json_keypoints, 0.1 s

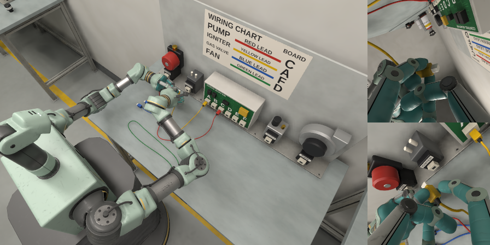R 610 80 1029, 75 30 -59, -53 -25 -81, 36, tips 0 28 102, 22 12 147, -21 12 146. L 619 94 1020, 17 -98 -3, 98 17 0, 22, tips 0 -29 103, 15 -4 150, -13 -5 149. Base. Camera 155 -455 1896, 35 39 -85, 71 -71 -3
{"right": {"points": [519.7, 44.2, 1099.8, 624.8, 87.1, 1051.8, 594.9, 73.3, 1006.6], "thumb": [0.0, 28.4, 102.3], "index": [21.7, 12.4, 146.8], "middle": [-21.4, 11.9, 146.1]}, "left": {"points": [598.3, 212.0, 1023.9, 640.0, 97.6, 1020.0, 598.4, 90.2, 1020.2], "thumb": [0.0, -28.5, 102.5], "index": [14.7, -3.7, 149.8], "middle": [-12.5, -5.4, 148.8]}, "base": [0.0, 0.0, 0.000]}

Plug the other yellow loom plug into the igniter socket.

{"right": {"points": [519.6, 44.1, 1099.9, 620.2, 84.9, 1045.1, 599.3, 75.3, 1013.6], "thumb": [0.0, 28.3, 102.1], "index": [9.3, 5.2, 143.3], "middle": [-10.1, 5.8, 143.7]}, "left": {"points": [598.3, 212.0, 1023.9, 632.7, 96.3, 1020.0, 605.7, 91.5, 1020.1], "thumb": [0.0, -28.7, 102.3], "index": [3.3, -2.4, 145.7], "middle": [-1.6, -3.2, 144.5]}, "base": [0.0, 0.2, 0.000]}
